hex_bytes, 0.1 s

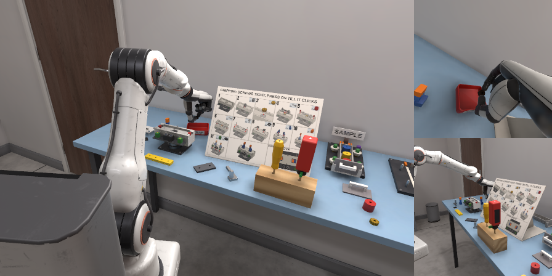R -35 493 1159, 12 98 16, 54 -20 82, 7, tips 24 45 154, 26 83 157, 9 63 92, -15 60 82, -31 58 75. Base. Camera 1391, 1 46 89, 100 -2 0

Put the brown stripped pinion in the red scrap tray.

80683B84F7FD7D88EBFFF800800800800800800800800800800800800800800800800800800
